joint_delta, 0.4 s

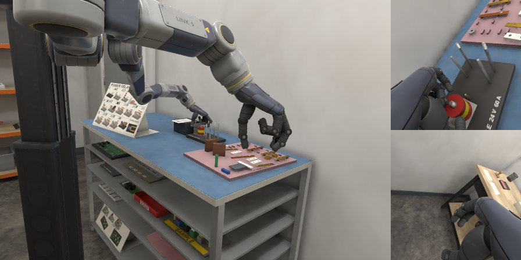R joints 65 97 -94 113 64 -60 58, 492 -240 255, 1 0 -100, 100 0 1, 49, tips 15 14 125, 24 79 126, 6 78 125, -10 40 66, -21 40 60. L joints 84 55 -46 37 75 -70 -65, 384 660 57, 5 -12 -99, -100 -1 -5, 30, tips 16 -16 107, 16 -78 108, 6 -44 74, -10 -41 64, -22 -39 58. Torso joints 698. Base. Camera 344 -817 428, 1 97 -25, 100 0 4

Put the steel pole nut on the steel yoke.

R500500500500500500499501t500500500m500499500l500500500 L524495491628452485640501t500500500i500500500m500500500r500500502l501500501 B500500500
